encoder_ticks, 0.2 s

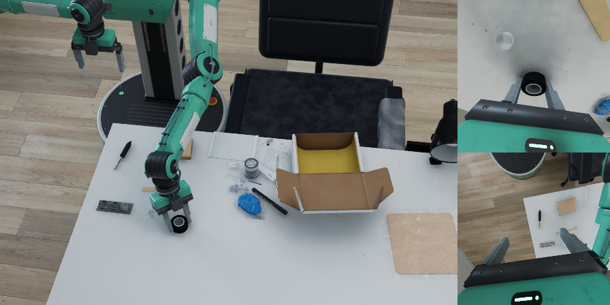R joints 110 9 -85 78 -72 102 -108, 576 48 336, 0 0 -100, 0 100 0, 110. L joints 74 12 -51 27 37 -79 50, 876 309 20, 24 19 -95, -63 77 0, 49. Torso joints 505. Camera 1870 673 1585, -63 -13 -77, -16 99 -4
3303,2146,1084,2938,1230,3207,824,110,2890,2180,1470,2357,2475,1151,2619,49,505

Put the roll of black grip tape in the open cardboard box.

3303,2146,1084,2938,1230,3207,824,110,2885,2185,1469,2373,2472,1150,2626,39,505
